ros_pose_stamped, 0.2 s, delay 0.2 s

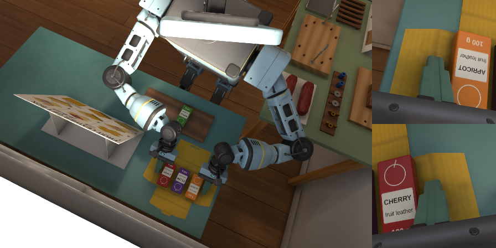R 575 86 17, 64 11 -76, 16 -99 -1, 0. L 539 304 18, 65 10 -75, 15 -99 0, 0. Base. Camera 730 221 1069, -36 -13 -93, -54 84 9
right_pose: {position: {x: 0.5753, y: 0.0861, z: 0.0174}, orientation: {x: -0.936, y: -0.072, z: -0.344, w: 0.033}}
right_gripper: {position: 0.0000}
left_pose: {position: {x: 0.5394, y: 0.3038, z: 0.0176}, orientation: {x: -0.934, y: -0.072, z: -0.350, w: 0.028}}
left_gripper: {position: 0.0000}
base: {forward: 0.0000, left: 0.0000, turn_left: 0.000}

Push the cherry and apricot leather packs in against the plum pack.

right_pose: {position: {x: 0.5751, y: 0.0969, z: 0.0275}, orientation: {x: -0.936, y: -0.072, z: -0.342, w: 0.033}}
left_pose: {position: {x: 0.5419, y: 0.2941, z: 0.0286}, orientation: {x: -0.934, y: -0.072, z: -0.349, w: 0.028}}
base: {forward: 0.0000, left: -0.0001, turn_left: 0.000}
